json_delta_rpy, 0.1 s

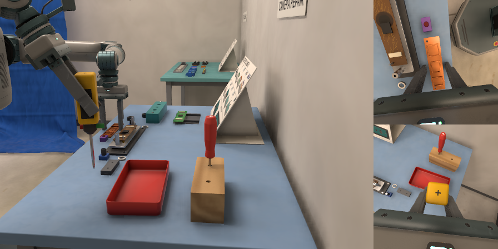R 552 -502 232, 52 4 -86, 8 -100 0, 42. L 511 39 15, 0 0 -100, -98 19 0, 56. Camera 695 -1205 402, 8 95 -30, 100 -9 0

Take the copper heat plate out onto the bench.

{"right": {"grip": 0.25}, "left": {"position": {"x": 2.8, "y": -4.9, "z": 15.8}}}
